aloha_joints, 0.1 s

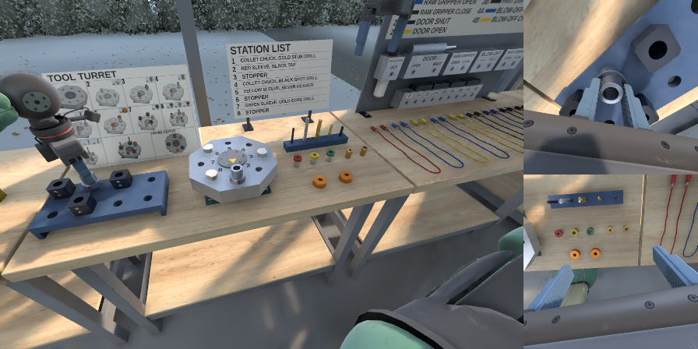R joints -3 116 18 104 -62 96 -159, 603 -583 339, 0 0 -100, 0 -100 0, 110. L joints 95 50 -90 113 95 -92 -2, 710 205 87, 0 0 -100, -90 -43 0, 30. Torso joints 491. Base. Camera 137 -37 458, 69 -31 -65, -41 -91 0
[1.666, 0.875, -1.570, 1.976, 1.650, -1.613, -0.027, 0.27, -0.053, 2.016, 0.307, 1.822, -1.078, 1.675, -2.782, 1.00, 0.491, 0.000, 0.000, 0.000]

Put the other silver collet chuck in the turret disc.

[1.706, 0.869, -1.552, 1.966, 1.692, -1.649, -0.018, 0.00, -0.051, 2.015, 0.307, 1.823, -1.078, 1.675, -2.781, 1.00, 0.491, 0.000, 0.000, 0.000]
